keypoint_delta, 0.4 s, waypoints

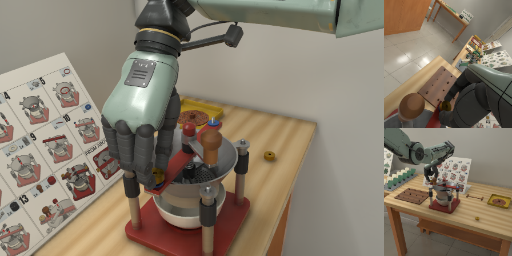R -59 293 388, 0 100 0, -39 0 -92, 10, tips 18 35 148, 21 75 149, 8 53 84, -13 49 75. Base. Camera 482, -1 50 87, 100 2 0

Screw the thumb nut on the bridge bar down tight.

R501500500504500485496500516t504513497i502487496m500500495r500501496 B500500500
